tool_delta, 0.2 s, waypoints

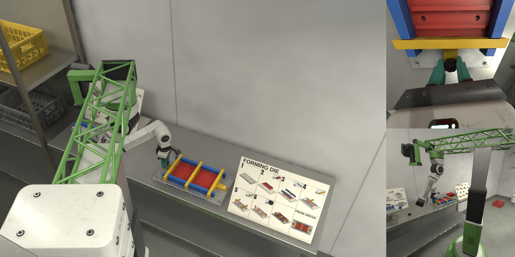R -175 1429 1353, 0 100 0, -29 0 -96, 29. Base. Camera 1475, -1 65 76, 100 1 0

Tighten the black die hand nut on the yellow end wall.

R500500500500500500471 B500500500
